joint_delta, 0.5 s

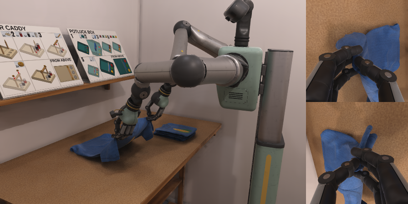R joints 121 -10 -116 113 -67 -5 31, 464 56 965, 46 -6 -89, -89 0 -46, 0, tips 0 -4 144, 23 -2 144, 0 11 150, -23 -5 143. L joints 115 79 -121 128 -60 -17 -76, 501 349 955, 45 -7 -89, 76 -49 43, 0, tips 0 4 143, 23 0 144, 0 -12 148, -23 0 144. Torso joints 735. Base. Camera -13 1366 1363, 33 -92 -22, -94 -34 4

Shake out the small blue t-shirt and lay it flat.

R501501511487506528462500t500511494i500500500m500484494r500500499 L503494503489475520416500t500492496m500513495r500500500 B500500500
